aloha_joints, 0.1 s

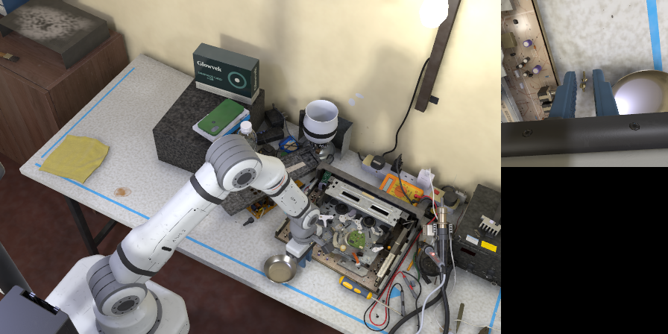R joints 33 45 109 -13 24 81, 483 -295 29, -1 -10 -99, -98 20 -1, 17. Torso joints 483. Camera -328 -577 1476, 56 32 -77, 48 -88 -1
[0.570, 0.789, 1.901, -0.229, 0.418, 1.414, 0.16, 0.483]

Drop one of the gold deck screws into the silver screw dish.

[0.569, 0.820, 1.893, -0.242, 0.394, 1.428, 0.16, 0.483]
